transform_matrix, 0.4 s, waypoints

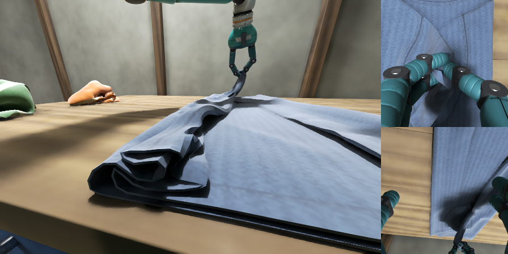R 430 -81 1011, 25 6 -97, -38 92 -5, 109, tips 0 -64 146, 12 63 147, -12 62 147. L 743 86 928, 42 -6 -91, 18 -97 15, 0, tips 0 6 146, 12 -4 146, -12 -6 147. Base. Head 25 18. Camera 171 39 878, 86 40 -31, 42 -91 0
right matrix: -0.888 -0.384 0.253 0.430 -0.383 0.922 0.055 -0.081 -0.254 -0.048 -0.966 1.011; gripper: 0.109; thumb: 0.000 -0.064 0.146; index: 0.012 0.063 0.147; middle: -0.012 0.062 0.147
left matrix: 0.890 0.182 0.419 0.743 0.226 -0.973 -0.058 0.086 0.397 0.146 -0.906 0.928; gripper: 0.000; thumb: 0.000 0.006 0.146; index: 0.012 -0.004 0.146; middle: -0.012 -0.006 0.147
base: 0.000 0.000 0.000
head: 0.436 0.313

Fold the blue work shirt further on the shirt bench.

right thumb: 0.000 -0.063 0.146; middle: -0.012 0.063 0.147
left matrix: 0.868 0.183 0.461 0.738 0.232 -0.971 -0.051 0.128 0.439 0.151 -0.886 0.970; thumb: 0.000 -0.026 0.123; index: 0.012 0.020 0.132; middle: -0.012 0.020 0.131
head: 0.434 0.313
